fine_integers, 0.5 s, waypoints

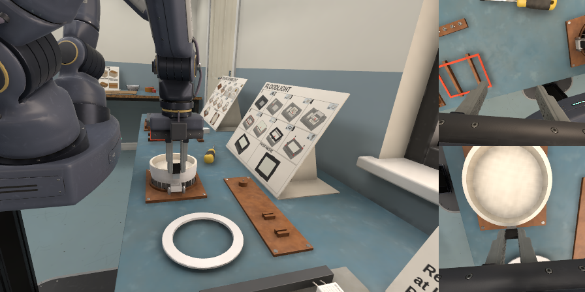R 317 -136 75, 0 0 -100, 100 -1 0, 18. L 319 209 196, 1 0 -100, -37 -93 0, 74. Base. Camera 263 -646 293, 27 91 -31, 96 -27 6
31692,-13583,7497,-22264,-22150,39,1774,31902,20897,19558,-30814,5905,-71,7403,0,0,0

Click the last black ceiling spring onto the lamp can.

31750,-13484,6374,-22263,-22147,38,16,31914,20879,19556,-30804,5903,-65,7403,2,-5,-1
